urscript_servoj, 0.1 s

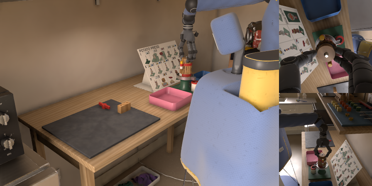R joints 153 30 -130 110 -71 48 -21, 651 -188 222, 0 0 -100, -100 -1 0, 55, tips 0 -39 176, 15 39 178, -15 37 178. Torso joints 396. Base. Camera -702 816 645, 83 -41 -37, -45 -90 0
servoj([2.6736, 0.5224, -2.2691, 1.9265, -1.2330, 0.8313, -0.3752])
rq_move(164)
set_thumb([0.000, -0.039, 0.176])
set_index([0.015, 0.039, 0.178])
set_middle([-0.015, 0.037, 0.178])
set_torso([0.396])
set_base([0.000, 0.000, 0.0000])

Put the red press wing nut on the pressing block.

rq_move(142)
set_thumb([0.000, -0.046, 0.176])
set_index([0.015, 0.045, 0.178])
set_middle([-0.015, 0.044, 0.178])
set_base([0.000, 0.000, 0.0002])
